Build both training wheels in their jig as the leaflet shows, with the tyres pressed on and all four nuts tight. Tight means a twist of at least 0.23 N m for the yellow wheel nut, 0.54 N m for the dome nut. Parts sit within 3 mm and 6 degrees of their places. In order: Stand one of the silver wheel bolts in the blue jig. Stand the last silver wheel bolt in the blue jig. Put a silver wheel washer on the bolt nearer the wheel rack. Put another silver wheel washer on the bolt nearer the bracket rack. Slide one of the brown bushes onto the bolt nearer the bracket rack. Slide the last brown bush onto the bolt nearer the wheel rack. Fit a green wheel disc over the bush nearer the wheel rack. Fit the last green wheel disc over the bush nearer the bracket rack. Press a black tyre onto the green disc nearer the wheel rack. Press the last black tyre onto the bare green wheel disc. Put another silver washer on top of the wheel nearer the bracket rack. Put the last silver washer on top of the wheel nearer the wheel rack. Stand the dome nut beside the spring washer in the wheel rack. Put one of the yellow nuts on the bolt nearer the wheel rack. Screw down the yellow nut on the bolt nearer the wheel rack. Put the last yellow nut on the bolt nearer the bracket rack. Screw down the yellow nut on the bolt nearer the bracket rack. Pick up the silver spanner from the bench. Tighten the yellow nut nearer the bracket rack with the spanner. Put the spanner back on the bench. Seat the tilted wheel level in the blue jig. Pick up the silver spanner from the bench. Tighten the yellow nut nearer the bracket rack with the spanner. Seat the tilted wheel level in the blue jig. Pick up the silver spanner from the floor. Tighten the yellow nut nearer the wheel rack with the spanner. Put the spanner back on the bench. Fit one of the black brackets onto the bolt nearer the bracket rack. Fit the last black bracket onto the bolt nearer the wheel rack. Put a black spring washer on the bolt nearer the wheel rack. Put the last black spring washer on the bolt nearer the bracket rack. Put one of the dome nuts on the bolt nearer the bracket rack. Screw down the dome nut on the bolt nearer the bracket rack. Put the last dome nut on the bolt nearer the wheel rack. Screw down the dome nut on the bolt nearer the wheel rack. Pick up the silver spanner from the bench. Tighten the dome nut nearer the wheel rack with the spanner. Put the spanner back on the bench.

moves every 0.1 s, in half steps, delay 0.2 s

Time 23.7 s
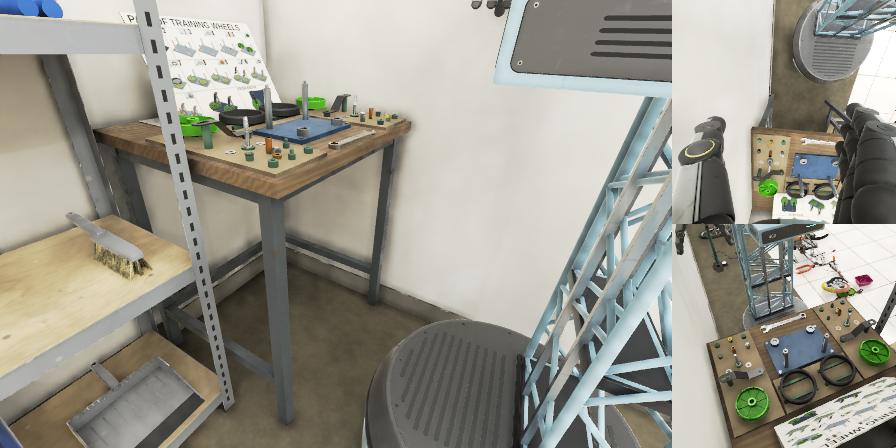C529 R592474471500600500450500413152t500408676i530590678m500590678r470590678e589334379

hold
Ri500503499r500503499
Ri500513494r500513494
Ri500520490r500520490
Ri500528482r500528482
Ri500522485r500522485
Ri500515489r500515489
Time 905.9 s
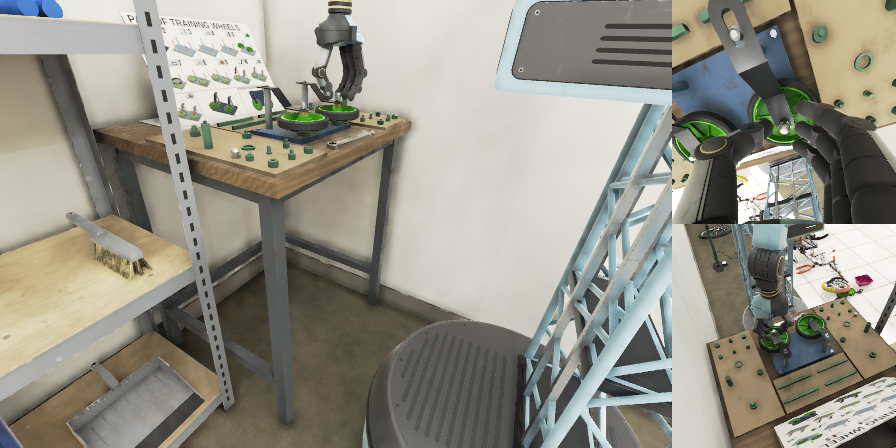C529 R504525489500600500572500570029t500473676i530524678m500525678r470524678e528365423

R498500500500390500500
R502498500500390502500
R502500500500390502500
R502500500500390500500
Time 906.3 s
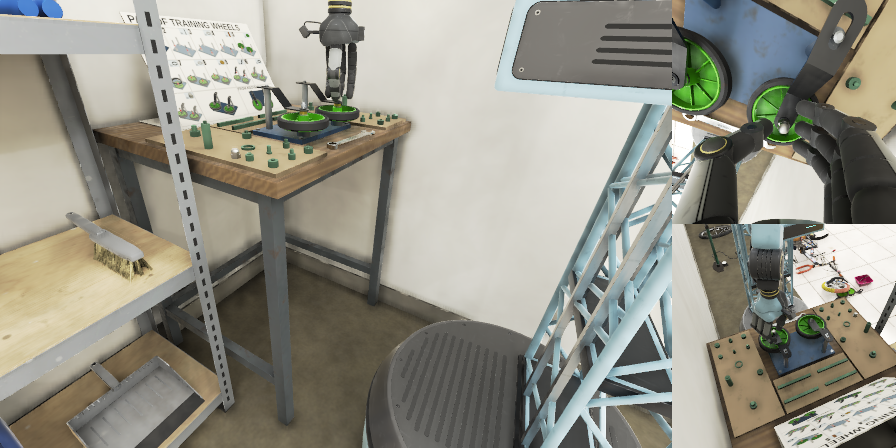C529 R504525489501600500501500600029t500473676i530524678m500525678r470524678e537363428

R498500500500390500500
R498500500498390500500
R500500500498390500500
R500500500500390500500
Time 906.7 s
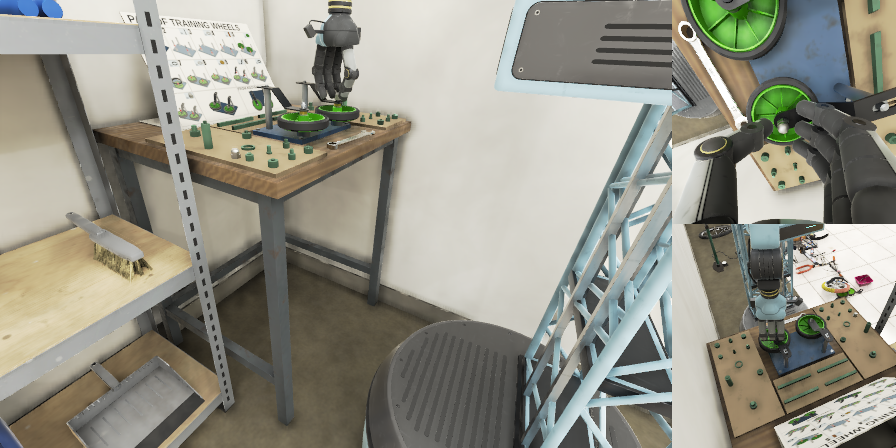C529 R504525489501600500430500572029t500473676i530524678m500525678r470524678e545363434

R500500500500390500500
R500500498500390500500
R500500500500390500500e554510535
R500500500498390500500
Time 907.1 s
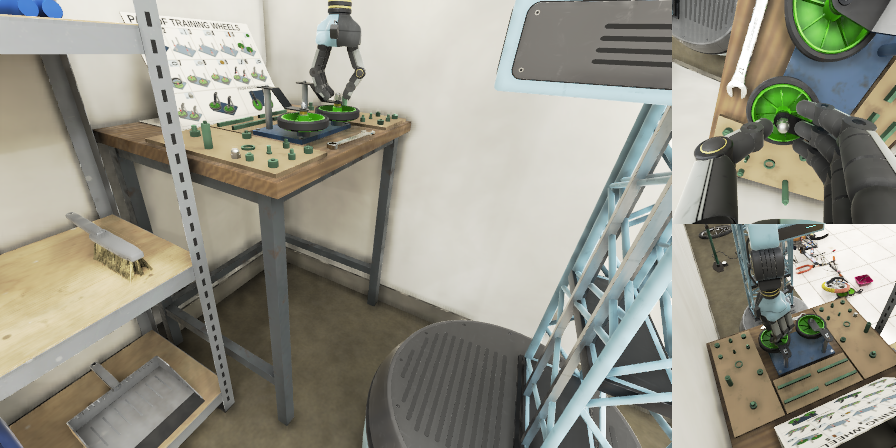C529 R504525489501600501400501501029t500473676i530524678m500525678r470524678e554364440

R502500500498390500500
R500500500500390502500
R500500498500392502500
R500500500500394500500
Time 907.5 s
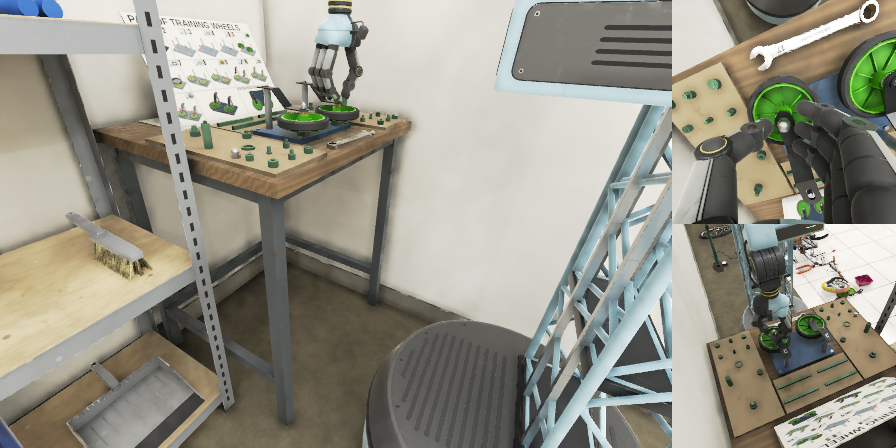C529 R504525489500600501428501430029t500473676i530524678m500525678r470524678e564367447

R500500502500394500500
R500500500500394500500
R502500500500396500500
R500500500500396500500
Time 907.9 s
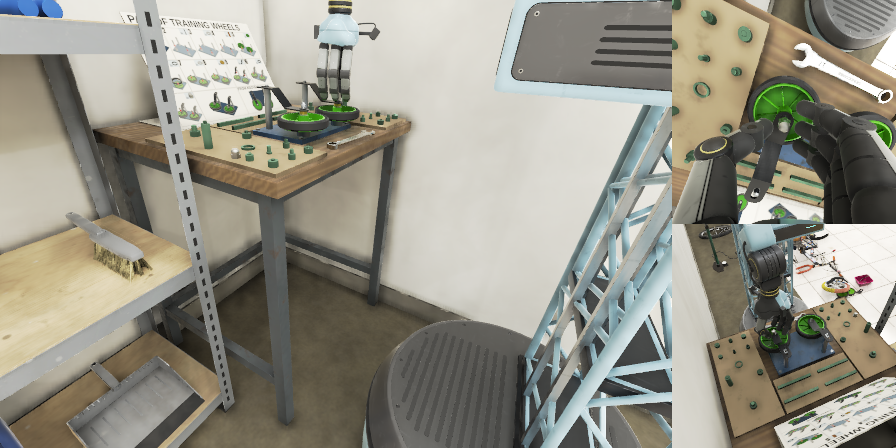C529 R504525489500600500496500400029t500473676i530524678m500525678r470524678e573370454

R498500500498418500500
R500500500500456500500
hold
hold
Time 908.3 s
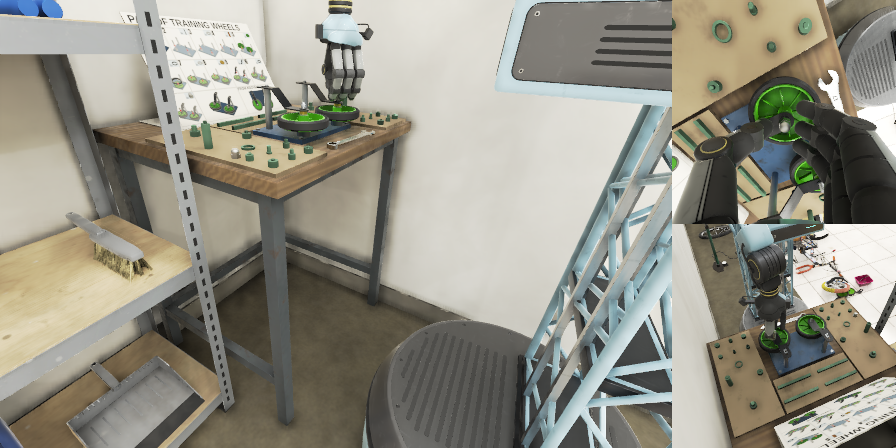C529 R504525489500600500550500413029t500473676i530524678m500525678r470524678e580374458

R502500500t500504500i500496500m500496500r500496500
R502502502t500506500i500495500m500495500r500495500
Ri500495500m500495500r500495500
R498500500t500506500i500495500m500495500r500494500
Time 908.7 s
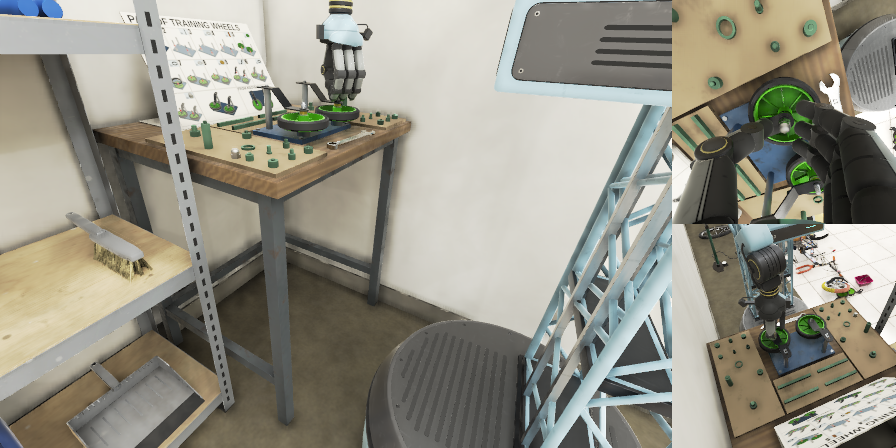C529 R504525489500600500550500413024t500475676i530522678m500522678r470522678e580374458

Rt500506500i500495500m500495500r500495500
Rt500506500i500495500m500495500r500495500
Rt500506500i500494500m500500499r500494500
Rt500500499i500494500r500494500
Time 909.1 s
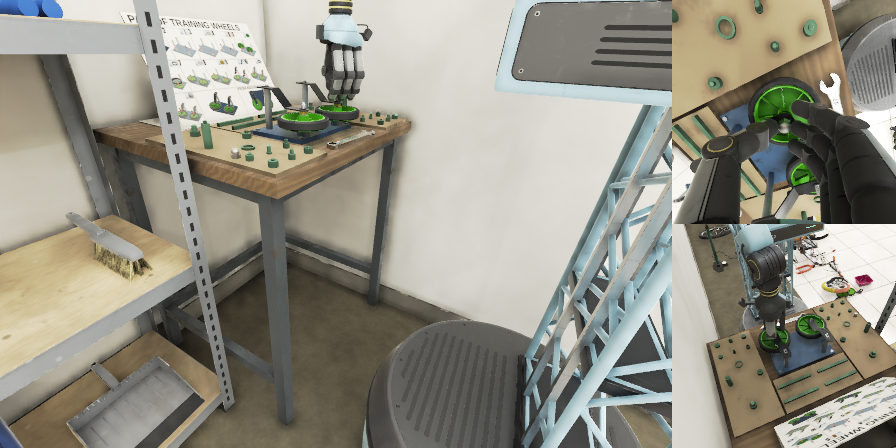C529 R504525489500600500550500413014t500481676i530516678m500518679r470516678e580374458

Ri500494500r500494500
R500502498i500494500m500499500r500494500
Rt500503499i500499499r500499499
R500502500t500507499i500500499m500498500r500499499
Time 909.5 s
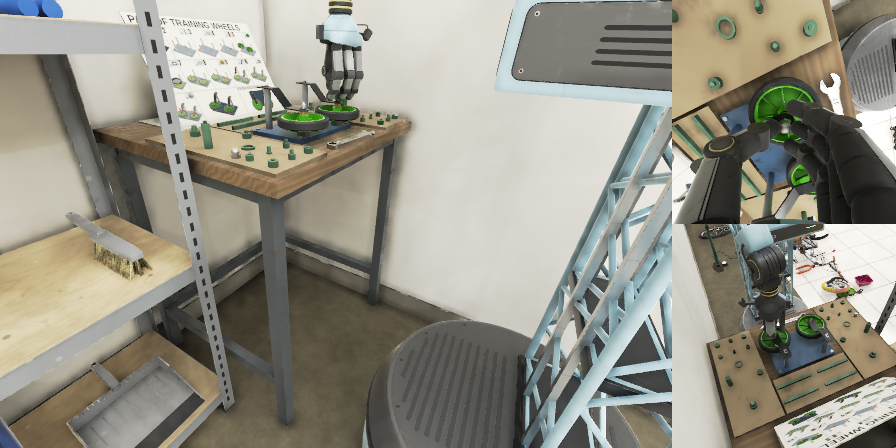C529 R504526489500600500550500413015t500481676i530510678m500520678r470509678e580374458

R500502500t500508498i500500499m500497499
R500504500
R500504498500522500500m500495498r500499499
R500502500500562500500
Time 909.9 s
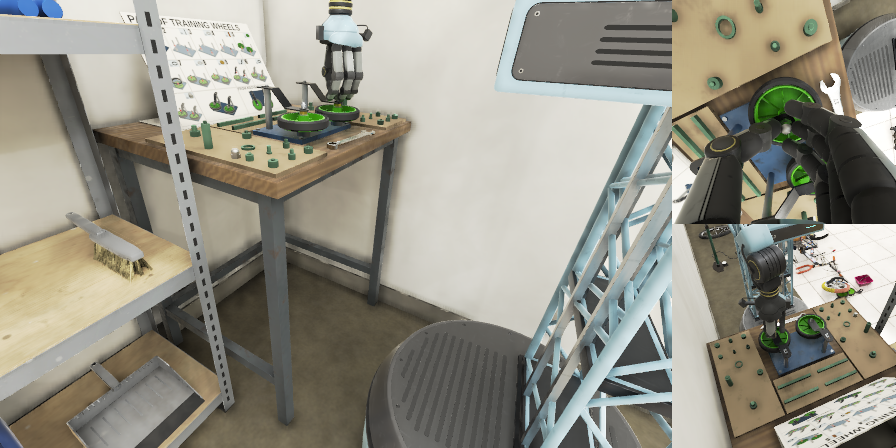C529 R504526489500600500550500413012t500485675i530509677m500520678r470508678e580374459

R500502500500592500500t500504499
R500502500500604500500
R502502500500606500500
R500502498500606500500
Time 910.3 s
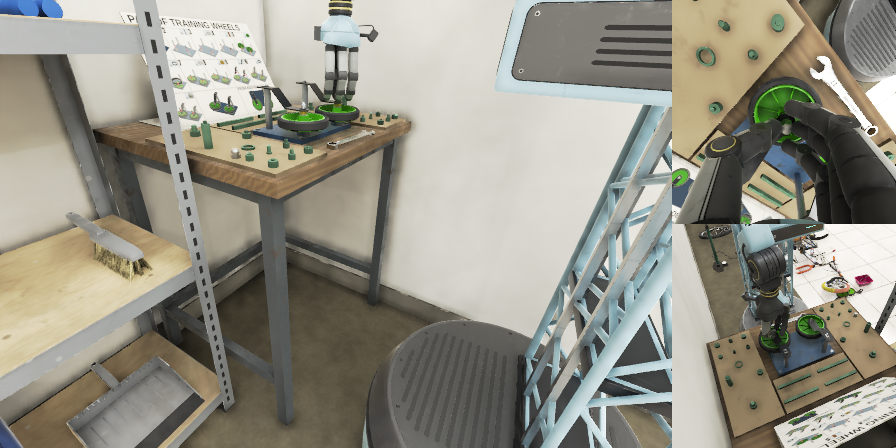C529 R504526489500600500498500400012t500485675i530509677m500520678r470507677e573371454

R498500498500604500500
R498502498500604500500
R498502500500604500500
R498502500500604500500
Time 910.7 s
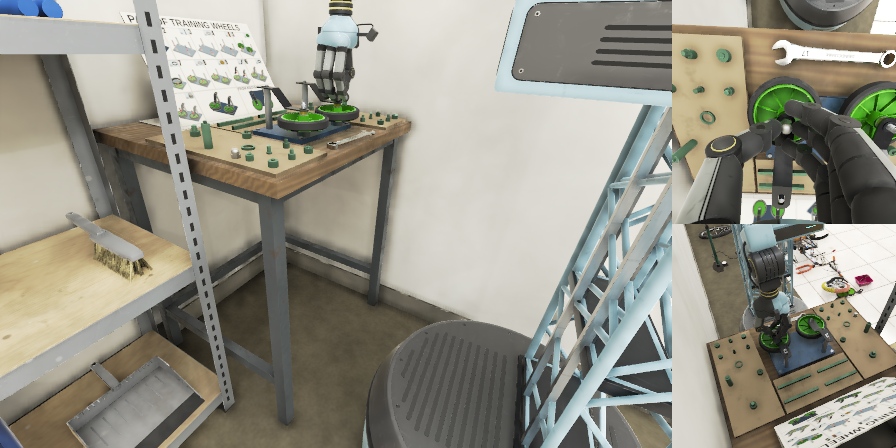C529 R504526489500600500431500428012t500485675i530509677m500520678r470507677e564367447

R498502500500604500500
R500502500500604500500
R500502500500604500500
R500502500500604500500
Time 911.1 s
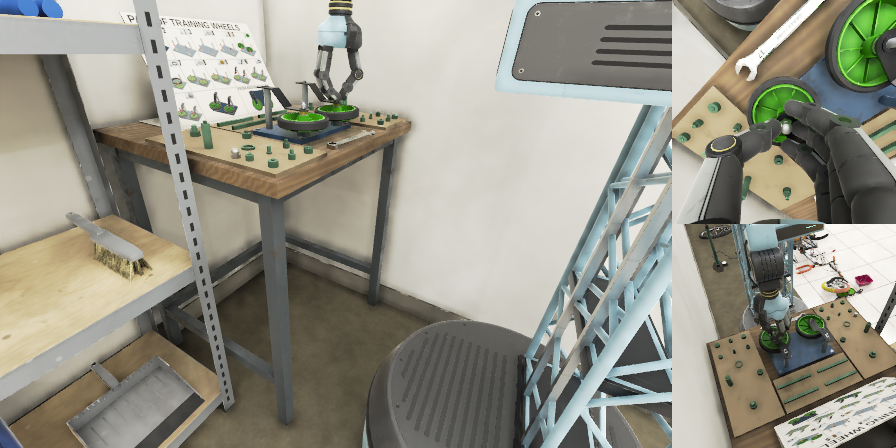C529 R504526489500600500400500494012t500485675i530509677m500520678r470507677e555365441

R498502500500604500500
R500502500500604500500e462498476
R500502502500604498500
R502502502500606498500
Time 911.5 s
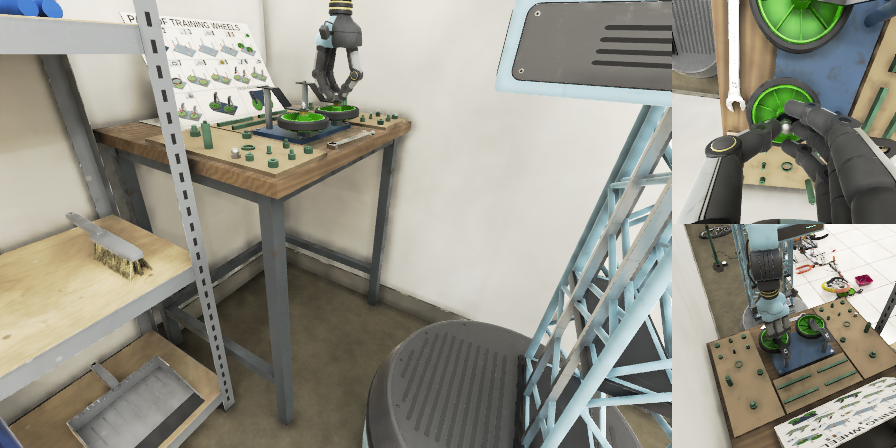C529 R504526489500600500422500562012t500485675i530509677m500520678r470507677e547364436

R500502502500604500500
R500502500500604500500
R500502500500604500500
R498502500500604500500
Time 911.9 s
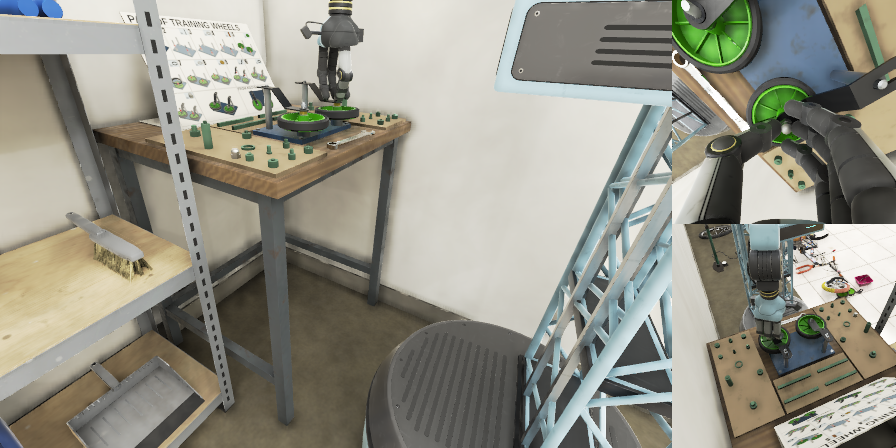C529 R505526490500600500485500599012t500485675i530509677m500520678r470507677e539364430

R500502500500604498500
R502502500500604498500
R500502500500604500500
R500500498500604500500
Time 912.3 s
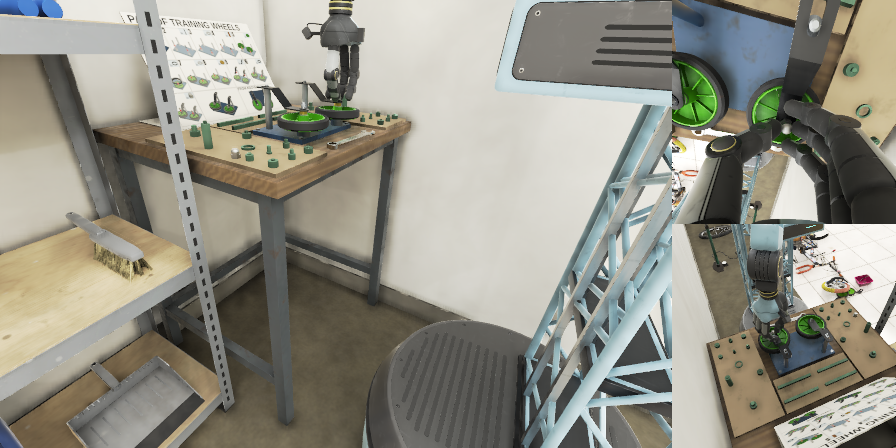C529 R504526489500600499555500583012t500485675i530509677m500520678r470507677e530365424

R502500500500582500500
R498502498500542498500
hold
hold
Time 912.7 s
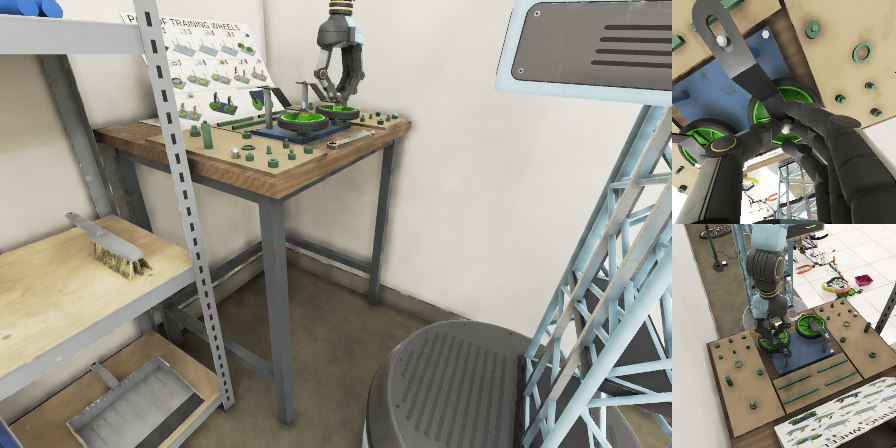C529 R504526489500600499591500542012t500485676i530509677m500520678r470507677e524367420

R500500500
R500500500500506500500
R500500500500542500500
R500502500500578500500
R500502500500600500500e464512476
